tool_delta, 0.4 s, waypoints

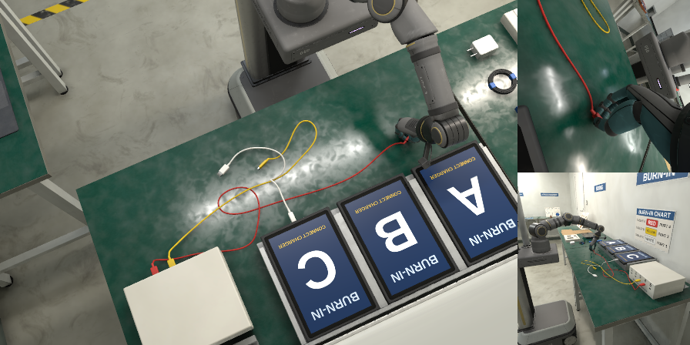R 304 1288 540, 22 97 4, -72 14 68, 3, tips 13 34 102, 19 49 104, 5 49 104. Base. Camera 2081, -6 94 33, 100 7 0

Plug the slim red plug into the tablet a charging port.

R500500498500500500497t502519491i498489496m499490495
